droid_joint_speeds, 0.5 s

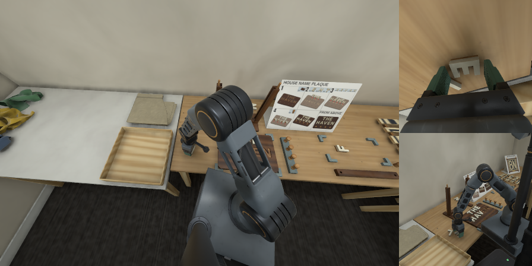R joints -55 41 116 0 23 148, 290 324 781, 0 0 -100, -100 7 0, 70. Torso joints 486. Base. Head 17 60. Camera 4 186 1497, 48 14 -87, 28 -96 0

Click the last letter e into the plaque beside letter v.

[0.00, 0.05, -0.01, 0.00, -0.03, 0.02, 0.26, 0.000, 0.000, 0.000, 0.000, 0.00, 0.00]
